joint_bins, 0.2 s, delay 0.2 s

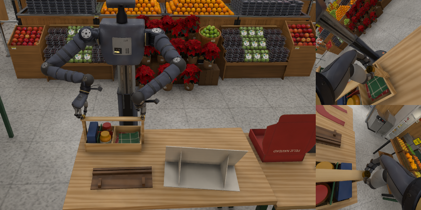R joints 39 51 -67 125 18 -94 93, 453 -223 221, 0 1 -100, 89 -46 0, 19, tips 14 30 124, 23 64 125, 5 64 124, -10 43 56, -22 42 51. L joints 81 25 -106 78 114 -93 -133, 450 143 220, 0 -1 -100, 100 -6 0, 19, tips 17 -28 124, 23 -63 125, 6 -62 125, -10 -43 56, -22 -42 51. Torso joints 936. Base. Camera 1832 192 1231, -83 3 -56, 1 100 2

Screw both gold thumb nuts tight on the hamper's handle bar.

128 128 128 128 128 128 128 10 128 128 128 128 128 128 128 128 128 128 128 128 128 128 128 128 127 128 126 129 126 126 10 128 128 128 128 128 128 128 128 128 128 128 128 128 128 128 128 128 128 128
